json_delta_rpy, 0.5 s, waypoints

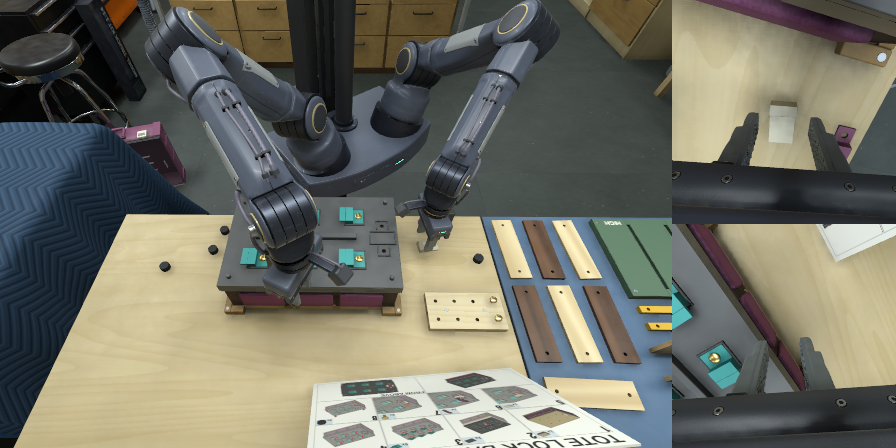R 433 -432 202, 0 0 -100, 49 -87 0, 30. L 423 -67 45, 0 0 -100, -90 44 0, 48. Base. Camera 692 -527 770, -49 33 -81, 57 82 -1

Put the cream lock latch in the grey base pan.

{"right": {"position": {"x": 0.0, "y": 0.1, "z": -0.1}}, "left": {"position": {"x": 0.4, "y": -1.5, "z": -23.9}}, "base": {"forward": 0.0, "left": -0.1, "turn_left": 0.0}}
